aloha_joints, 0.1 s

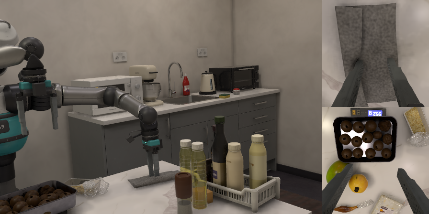R joints 111 9 -85 78 -71 102 -108, 398 43 275, 0 0 -100, 0 100 0, 80. L joints 65 79 -77 86 86 -73 84, 381 456 17, 8 -1 -100, -97 21 -8, 43. Torso joints 267. Camera 1404 -276 470, -79 60 -15, 61 79 -5
[1.133, 1.381, -1.339, 1.494, 1.505, -1.282, 1.465, 0.54, 1.941, 0.155, -1.482, 1.356, -1.237, 1.782, -1.888, 1.00, 0.267]

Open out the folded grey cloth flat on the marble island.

[1.132, 1.369, -1.339, 1.480, 1.503, -1.281, 1.462, 0.72, 1.941, 0.153, -1.482, 1.353, -1.237, 1.783, -1.888, 1.00, 0.267]
